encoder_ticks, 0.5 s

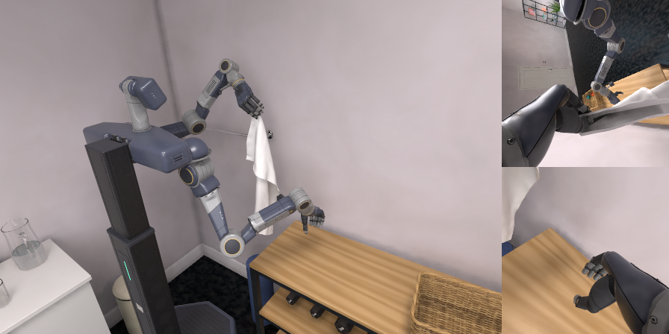R joints 84 29 -45 90 45 -81 -39, 422 -479 182, 0 -1 -100, 100 8 0, 46, tips 15 16 124, 21 77 126, 4 78 125, -12 78 122, -27 80 109. L joints -27 106 -28 38 78 -103 -92, 440 -219 647, 40 -47 -79, 85 52 12, 0, tips 16 -40 125, 22 -52 126, 3 -49 124, -12 -47 122, -28 -49 110. Torso joints 639. Camera -544 -1021 999, 68 60 -42, 63 -78 -8
3005,2381,1541,3068,2555,1130,1609,46,15,16,124,21,77,126,4,78,125,-12,78,122,-27,80,109,1746,3249,1730,2483,2934,872,1001,0,16,-40,125,22,-52,126,3,-49,124,-12,-47,122,-28,-49,110,639

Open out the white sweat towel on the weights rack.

3005,2381,1541,3068,2555,1130,1609,46,15,16,124,21,78,125,4,78,125,-12,79,122,-27,81,109,1746,3250,1730,2483,2934,872,1001,0,19,-73,108,19,-31,117,5,-41,120,-12,-47,122,-27,-50,110,639
